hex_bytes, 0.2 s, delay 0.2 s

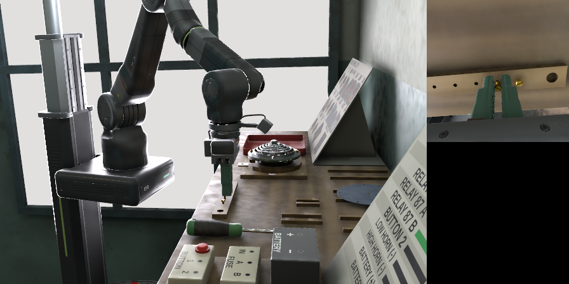R 18 343 993, 0 100 0, -16 0 -99, 8. Base. Camera 378, -1 23 97, 100 4 0

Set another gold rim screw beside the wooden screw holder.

7FF7F5809800800800FFF800800800
